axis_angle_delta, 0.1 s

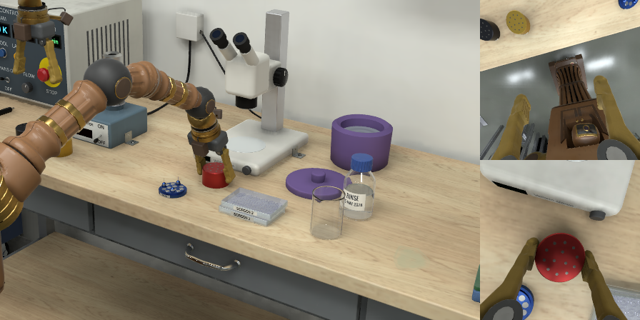R 672 -307 31, 34 -1 -94, 0 -100 1, 66. L 429 20 277, 0 0 -100, 0 -100 0, 100. Camera -808 -1268 834, 78 47 -40, 53 -85 3

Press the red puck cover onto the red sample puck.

right position: -0.1 0.0 0.7; rotation: 0.28 0.96 0.04 0.1; gripper: 5.6
left position: 0.1 0.0 0.0
